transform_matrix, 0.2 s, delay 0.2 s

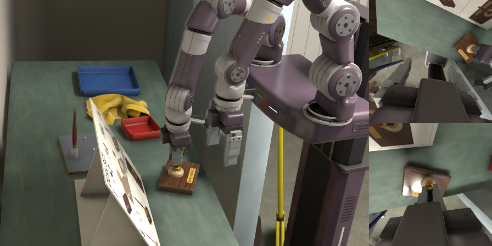R 390 -32 926, -9 -19 -98, -6 -98 20, 15. L 352 173 1068, 0 0 -100, 0 -100 0, 94. Base. Camera 1005 1367 1847, -37 -81 -46, -92 37 8
right matrix: 0.994 -0.059 -0.093 0.390 -0.076 -0.979 -0.190 -0.032 -0.080 0.195 -0.977 0.926; gripper: 0.015
left matrix: 1.000 0.000 -0.002 0.352 0.000 -1.000 0.000 0.173 -0.002 0.000 -1.000 1.068; gripper: 0.094
base: 0.000 0.000 0.000

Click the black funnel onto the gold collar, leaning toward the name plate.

right matrix: 0.994 -0.059 -0.096 0.389 -0.076 -0.979 -0.191 -0.032 -0.083 0.197 -0.977 0.929; gripper: 0.036
left matrix: 1.000 0.000 -0.002 0.352 0.000 -1.000 0.001 0.173 -0.002 -0.001 -1.000 1.068
